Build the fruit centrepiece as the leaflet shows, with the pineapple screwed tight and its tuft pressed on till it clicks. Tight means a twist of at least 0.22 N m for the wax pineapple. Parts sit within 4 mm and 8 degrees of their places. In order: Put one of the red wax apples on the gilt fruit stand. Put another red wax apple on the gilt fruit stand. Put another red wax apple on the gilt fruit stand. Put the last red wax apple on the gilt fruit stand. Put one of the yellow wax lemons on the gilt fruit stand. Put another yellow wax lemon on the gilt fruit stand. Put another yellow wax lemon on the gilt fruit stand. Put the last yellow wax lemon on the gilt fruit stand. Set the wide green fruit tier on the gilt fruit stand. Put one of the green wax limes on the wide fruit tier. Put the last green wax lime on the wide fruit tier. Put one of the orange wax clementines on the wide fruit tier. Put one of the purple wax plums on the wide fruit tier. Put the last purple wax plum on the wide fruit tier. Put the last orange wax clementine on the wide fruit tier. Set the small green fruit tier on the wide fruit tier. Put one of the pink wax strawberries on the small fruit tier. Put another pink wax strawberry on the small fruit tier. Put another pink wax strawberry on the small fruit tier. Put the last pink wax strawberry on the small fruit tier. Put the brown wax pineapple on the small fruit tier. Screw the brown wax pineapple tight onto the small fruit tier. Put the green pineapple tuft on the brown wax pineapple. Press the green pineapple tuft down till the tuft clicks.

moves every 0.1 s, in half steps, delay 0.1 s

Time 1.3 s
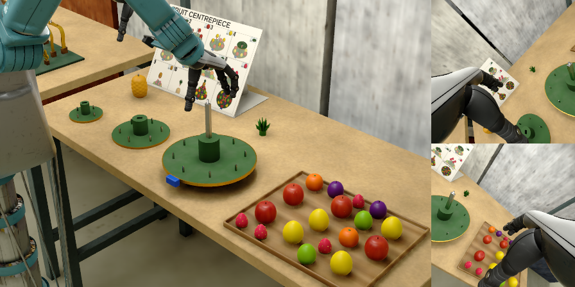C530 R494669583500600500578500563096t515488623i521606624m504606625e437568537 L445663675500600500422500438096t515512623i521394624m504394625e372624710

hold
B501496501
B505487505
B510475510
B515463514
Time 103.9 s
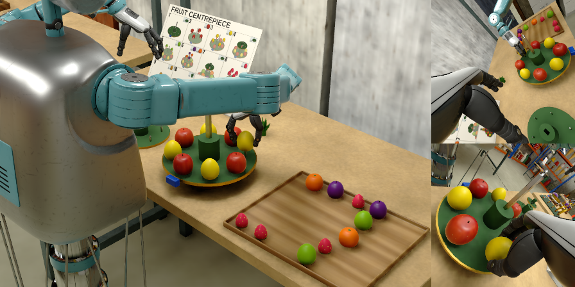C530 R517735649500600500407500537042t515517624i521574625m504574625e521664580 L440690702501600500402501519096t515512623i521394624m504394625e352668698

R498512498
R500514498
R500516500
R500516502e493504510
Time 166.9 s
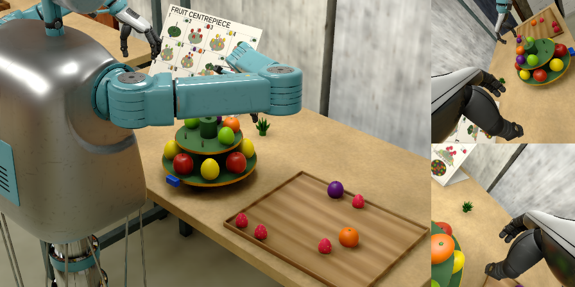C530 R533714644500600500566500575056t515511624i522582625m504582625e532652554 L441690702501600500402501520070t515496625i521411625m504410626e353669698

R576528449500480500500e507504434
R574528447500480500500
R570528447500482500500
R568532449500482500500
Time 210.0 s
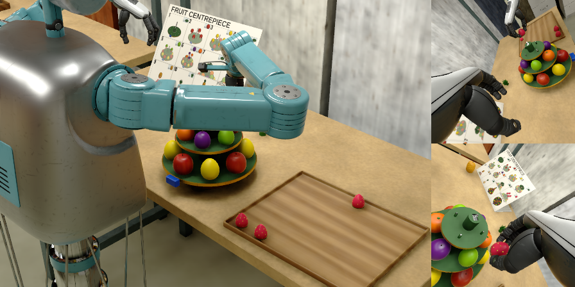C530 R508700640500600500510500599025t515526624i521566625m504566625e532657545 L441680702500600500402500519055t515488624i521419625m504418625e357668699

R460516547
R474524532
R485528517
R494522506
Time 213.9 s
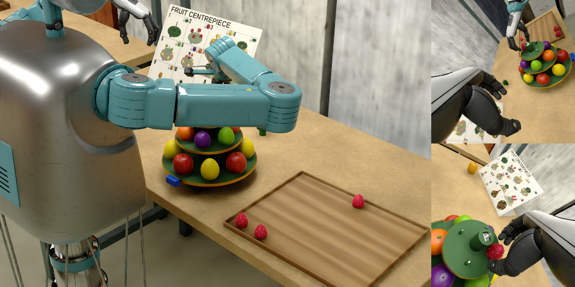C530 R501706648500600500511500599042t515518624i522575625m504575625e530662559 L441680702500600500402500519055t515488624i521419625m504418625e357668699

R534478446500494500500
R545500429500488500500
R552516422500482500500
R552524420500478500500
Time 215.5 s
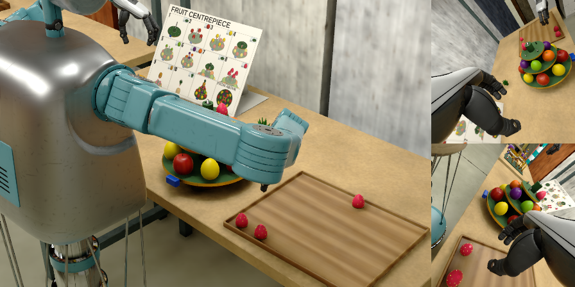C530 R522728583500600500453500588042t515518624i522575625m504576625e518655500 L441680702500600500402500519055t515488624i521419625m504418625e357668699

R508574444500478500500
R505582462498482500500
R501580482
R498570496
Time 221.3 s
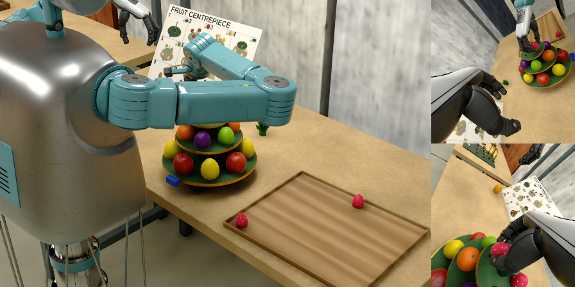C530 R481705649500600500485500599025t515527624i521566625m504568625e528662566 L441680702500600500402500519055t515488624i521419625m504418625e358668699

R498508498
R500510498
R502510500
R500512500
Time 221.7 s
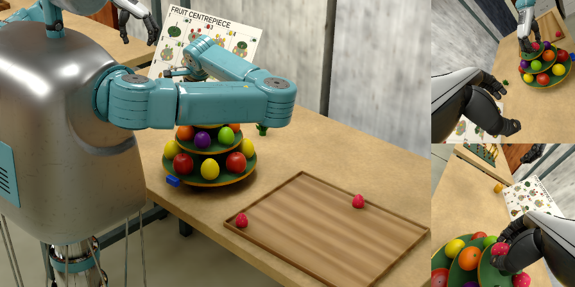C530 R481707649500600500485500599025t515527624i521566625m504568625e528663566 L441680702500600500402500519055t515488624i521419625m504418625e358668699

R500512500
R500512500
R500512498
R500514498
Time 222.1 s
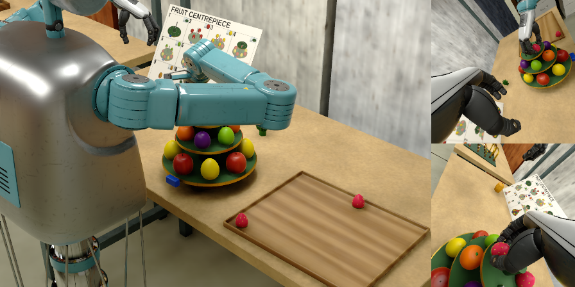C530 R481710649500600500485500599025t515527624i521566625m504568625e528664566 L441680702500600500402500519055t515488624i521419625m504418625e358668699

hold
R502504500
Rt500512497i500494498m501495498
Rt500513497i500493498m501494498
Rt500511497i500494498m500496498
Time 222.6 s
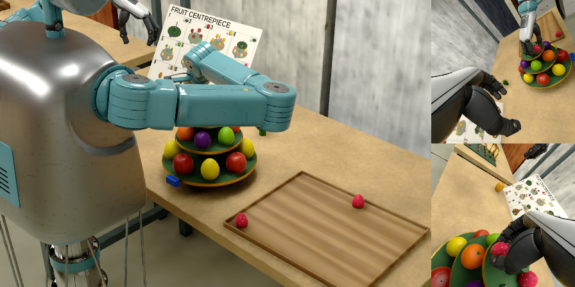C530 R481710648500600501485499599025t515527624i521566625m504567625e528665565 L441680702500600500402500519055t515488624i521419625m504418625e358668699

Rt500504499i500498500m500499500
Rt500499500i500501500m500501500
Rt500499500i500502500m500501500
Rt500498500i499502500m500502500
Rt500498500i499503500m500503500
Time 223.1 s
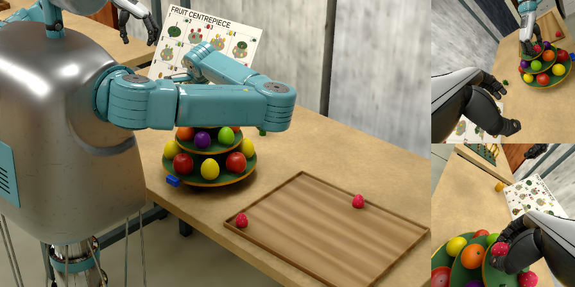C530 R481711648500600500485500599028t515525624i522567625m504569625e528665565 L441680702500600500402500519055t515488624i521419625m504418625e358669699

Rt500494500i500506500m500506500
Rt500494500i500507500
Ri500505500
Rt500498500
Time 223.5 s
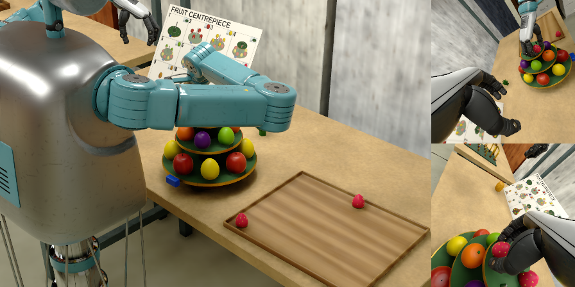C530 R481711648500600500485500599038t515520624i521573625m504574625e528665565 L441680702500600500402500519055t515488624i521419625m504418625e358668699

hold
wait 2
R500480500
R500460500e502470502
R502442496
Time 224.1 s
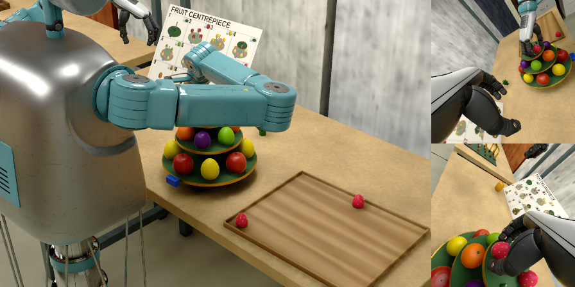C530 R481710648500600500485500599042t515518624i521575625m504575625e528664565 L441680702500600500402500519055t515488624i521419625m504418625e358669699

R507438486
R519454461
R529472438500502500500
R531488432500514500500
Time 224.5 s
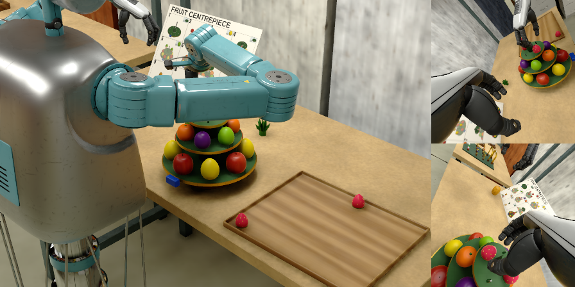C530 R484698643500600500485500599042t515518624i521575625m504575625e531657558 L440680702500600500402500519055t515488624i521419625m504418625e357668699

R528498440500528500500
R530510452498536500500
R535518458498536500500
R543524465498536500500
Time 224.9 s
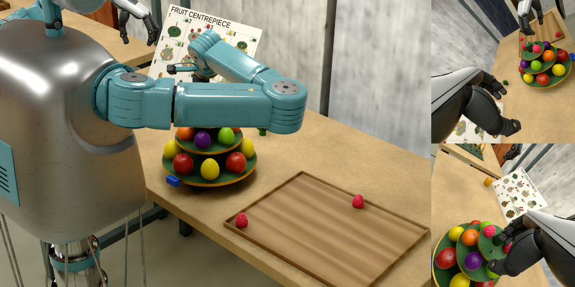C530 R489697632500600501502499600042t515518624i521575625m504575625e532657548 L441680702500600500402500519055t515488624i521419625m504418625e357668699

R546528471500536500500
R548532475500534500500
R550532480500534500500
R549532482498536500500e500506476
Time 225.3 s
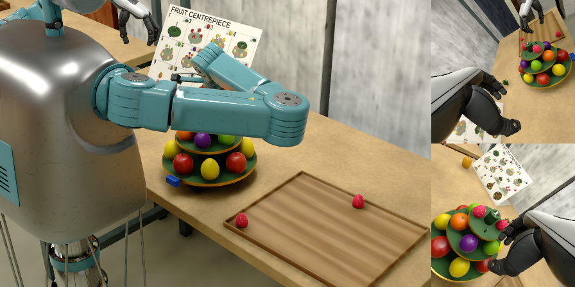C530 R500704625500600500531500595042t515518624i521575625m504575625e531660538 L441680702500600500402500519055t515488624i521419625m504418625e357668699

R549532482498536500500
R549532484500536498500
R547532481500536498500
R545532481500536500500
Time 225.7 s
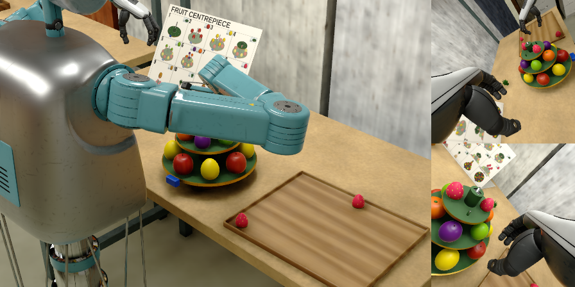C530 R509710621500600500552500585042t515518624i521575625m504575625e531661535 L441680702500600500402500519055t515488624i521419625m504418625e357668699

R547532481500534500500
R547534481500534500500
R544536479500536500500
R534538470500536500500
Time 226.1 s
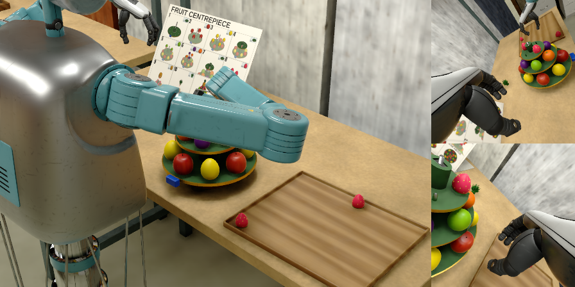C530 R520718617500600500574500567042t515518624i521575625m504575625e530665531 L441680702500600500402500519055t515488624i521419625m504418625e357668699

R523540462500536498500
R511542459500536498500
R501544458500534500500e494516494
R495542458500534500500e496514496
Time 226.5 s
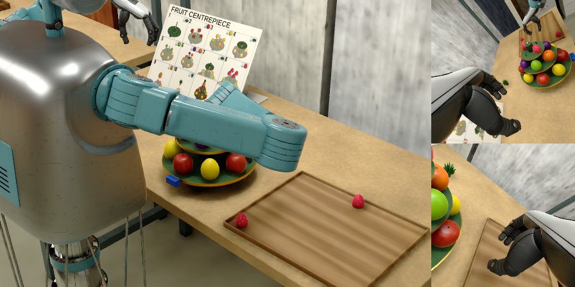C530 R524725610500600500588500548042t515518624i521575625m504575625e529668529 L441680702500600500402500519055t515488624i521419625m504418625e357668699

R493540455498536500500
R493538455498536500500
R491538455500536500500
R483534453500536500500
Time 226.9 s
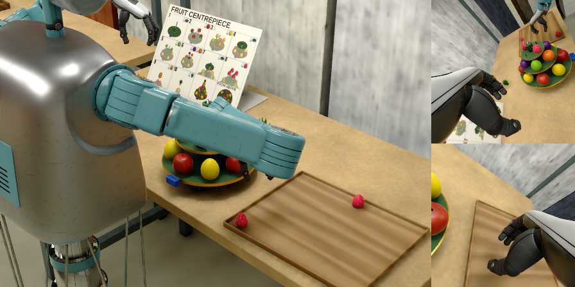C530 R523734601500600500597500524042t515518624i521575625m504575625e528672528 L441680702500600500402500519055t515488624i521419625m504418625e357668699

R475526454500534500500
R465520453498528500500
R459520453498522500500
R465528461
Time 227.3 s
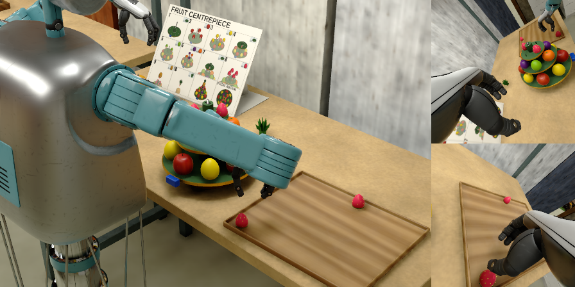C530 R518740591500600500600500500042t515518624i521575625m504575625e526677527 L441680702500600500402500519055t515488624i521419625m504418625e357668699

R474536472500504500500
R485536485
R494530494
R498518500e500500506
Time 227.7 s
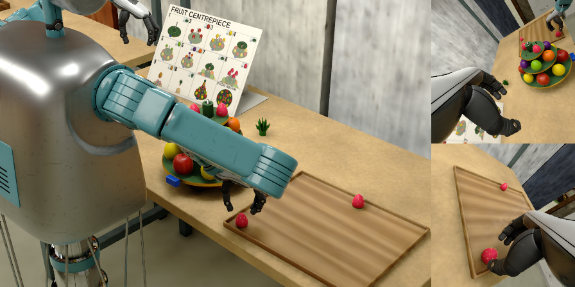C530 R512746584500600500600500494042t515518624i521575625m504575625e523681525 L441680702500600500402500519055t515488624i521419625m504418625e357668699

Re502496506
hold
hold
R504508498
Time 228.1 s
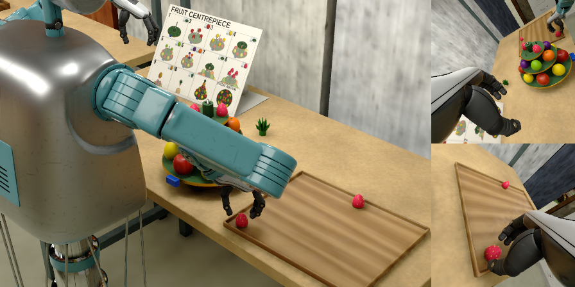C530 R512748584500600500600500494042t515518624i521575625m504575625e523681526 L441680702500600500402500519055t515488624i521419625m504418625e357668699

R504518496
R502524496
R500522500
R500518500
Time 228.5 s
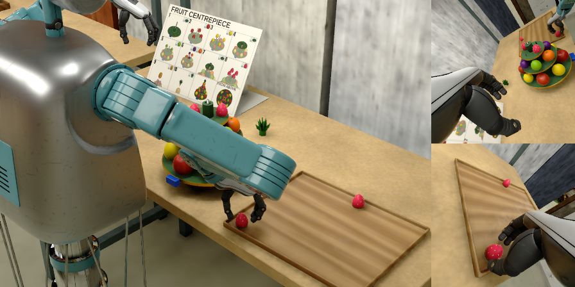C530 R512752584500600500600500494042t515518624i521575625m504575625e523682526 L441680702500600500402500519055t515488624i521419625m504418625e357668699

R500514500
hold
hold
hold
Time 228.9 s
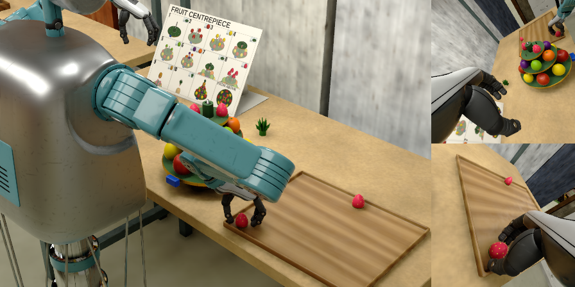C530 R512754584500600500600500494041t516519624i521575625m504575625e522683526 L441680702500600500402500519055t515488624i521419625m504418625e357668699

Rt499505500i500496500m500495500
hold
hold
R502500500t500504500i500496500m500495500
Rt500504500m500495500
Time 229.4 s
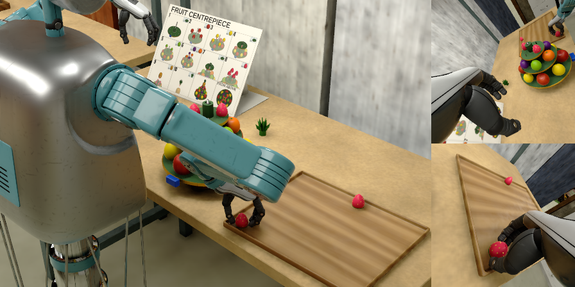C530 R512754584500600500600500494033t515524624i521571625m504571625e522683526 L441680702500600500402500519055t515488624i521419625m504418625e357668699

Ri500497500m500495500
R500500500t500499500i500501500m500495500
Rt500503499i500499500m500499500
Rt501510498i500495499m500498499
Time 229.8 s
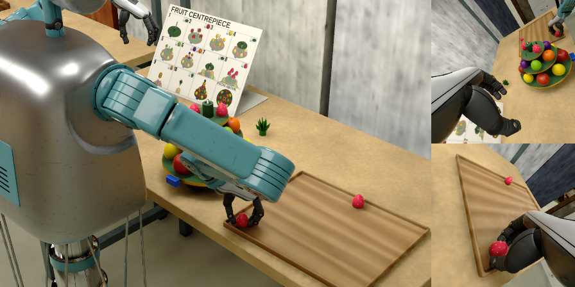C530 R513754584500600500600500494028t515525625i521569625m504566626e522683526 L441680702500600500402500519055t515488624i521419625m504418625e357668699

Rt501515496i500492498m500498498
Rt501511498i500494499
Ri500493499m500496499
hold
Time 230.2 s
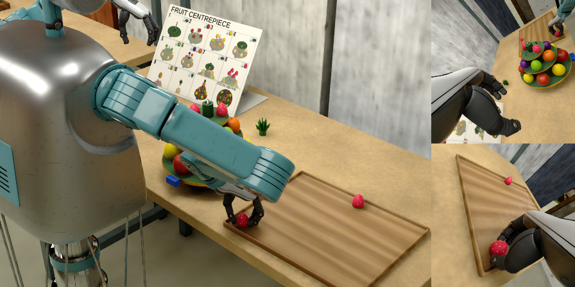C530 R513755584500600500600500494025t515527624i521569625m504566625e522683526 L441680702500600500402500519055t515488624i521419625m504418625e357668699

hold
hold
R500484500
R502464500
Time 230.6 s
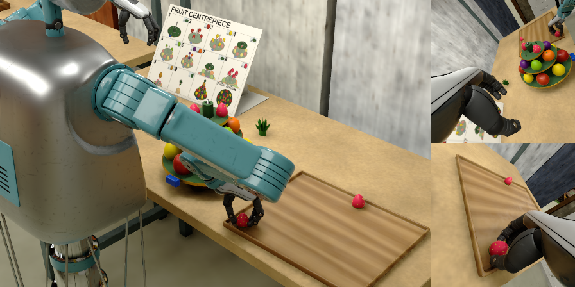C530 R512753584500600500600500494025t515527624i521568625m504566625e522683526 L441680702500600500402500519055t515488624i521419625m504418625e357668699

R504446506
R507436515
R516432533
R527436548e518476533
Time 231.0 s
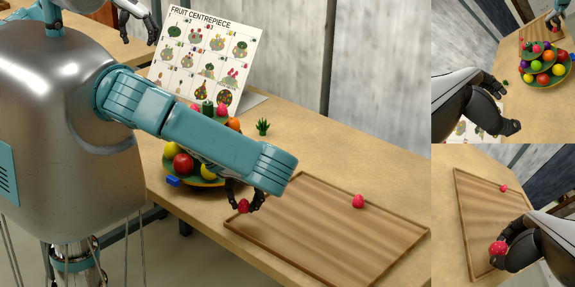C530 R514742586500600500600500494025t515527624i521568625m504566625e524680525 L441680702500600500402500519055t515488624i521419625m504418625e357668699

R531444562
R537448573
R530450576
R522446576
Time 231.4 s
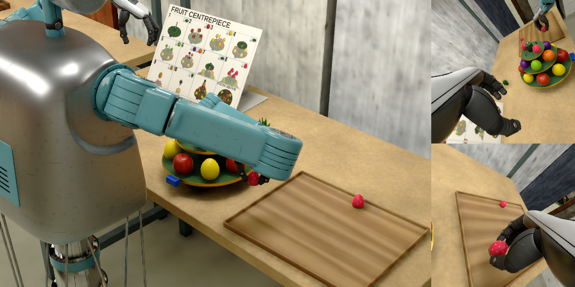C530 R521730600500600500600500494025t515527624i521568625m504566625e527676534 L441680702500600500402500519055t515488624i521419625m504418625e357668699

R501436570e511472573
R477428561e512450579
R460426553e510430583
R452426547e504414581
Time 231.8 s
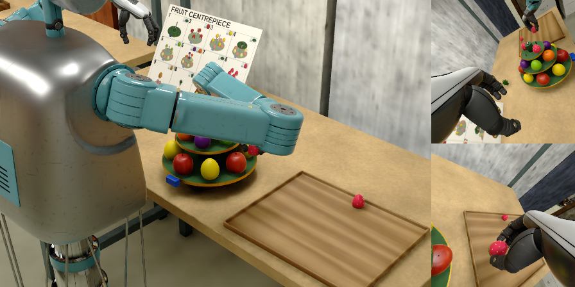C530 R519717614500600500600500494025t515527624i521568625m504566625e529670549 L441680702500600500402500519055t515488624i521419625m504418625e357668699

R451428542t501511497i499493498m501497499e496408578
R449432544t501512497i499492498m501496499e486412575
R444442552t501513497i499491498e476418578
R438454558t501514496m500496498e464420582
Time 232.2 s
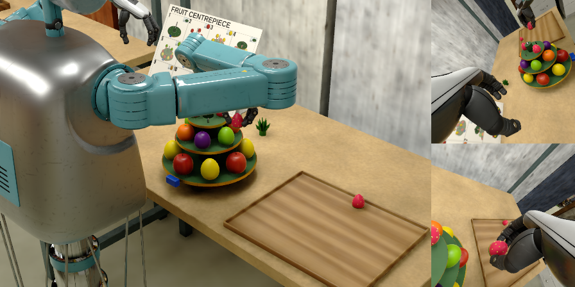C530 R509702623501600500600499494025t515527624i521568625m504566625e529652566 L441680702500600500402500519055t515488624i521419625m504418625e357668699

R436476557i499490497e454428581
R438494558e446434574 Le498500500
R448516546t501514496e449450562
R461526535e458470547
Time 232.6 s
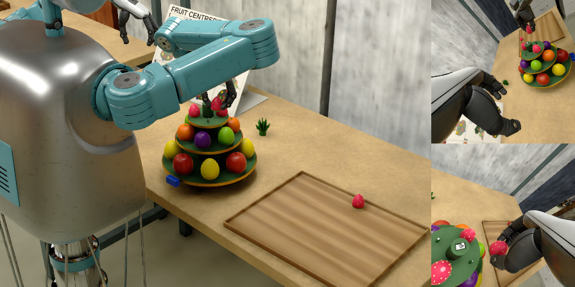C530 R496698636501600500600499494024t515527624i521568625m504565625e520636583 L440680702500600500402500519055t515488624i521419625m504418625e357668699

R480532521e476492528
R493532508
R500520500t500509498i500494499m501498500
hold
